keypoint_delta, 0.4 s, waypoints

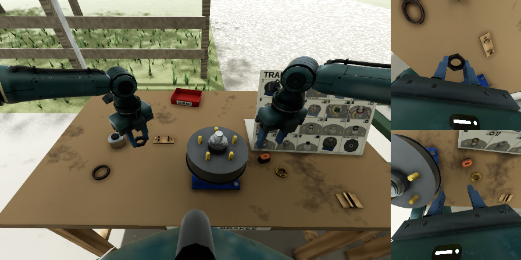R 218 379 343, 0 100 0, 97 0 26, 54. L -183 419 387, 0 100 0, 70 0 72, 35. Base. Head 0 44. Camera 1338, 0 70 72, 100 0 0

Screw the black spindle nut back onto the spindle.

R581593497500499499500499499 L629430484480500500521500498 B500500500
